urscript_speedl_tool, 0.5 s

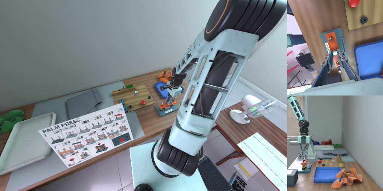R 201 625 445, 0 100 0, -39 0 92, 18. Base. Camera 736, 0 78 63, 100 0 0

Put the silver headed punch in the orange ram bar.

speedl(in_tool([0.000, 0.000, 0.005, 0.00, 0.00, 0.00]), a=5)
rq_move(255)
set_base([0.000, 0.000, 0.000])
